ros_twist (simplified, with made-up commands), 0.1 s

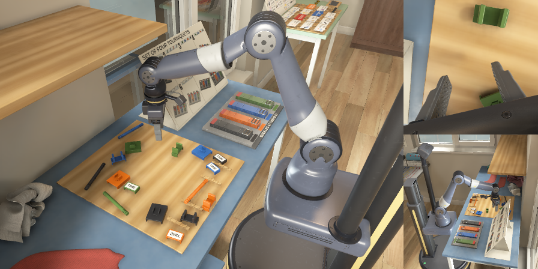R 566 70 65, 0 -1 -100, -40 92 0, 57. Base. Camera 138 769 698, 28 -73 -63, -93 -37 0

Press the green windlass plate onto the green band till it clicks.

twist: {linear: {x: 0.181, y: 0.131, z: -0.004}, angular: {x: 0.06, y: 0.03, z: 0.47}}
gripper: {position: 0.057}
cmd_vel: {linear: {x: 0.000, y: 0.000}, angular: {z: 0.00}}
